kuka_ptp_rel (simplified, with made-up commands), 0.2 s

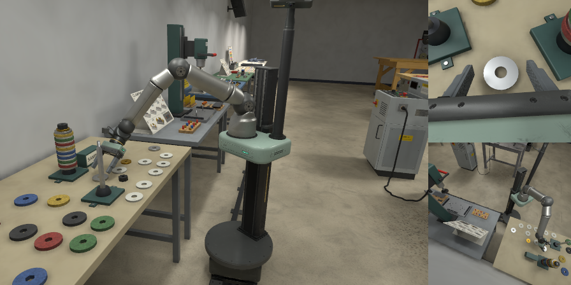R joints 22 57 -8 87 97 36 55, 711 -224 49, 70 21 -68, 28 -96 0, 84. Torso joints 542. Base. Camera 1192 971 601, -66 -68 -33, -72 69 3

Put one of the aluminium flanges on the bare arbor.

PTP_REL {A1 0.04, A2 2.82, A3 0.68, A4 -2.20, A5 1.23, A6 -0.61, A7 -1.14}
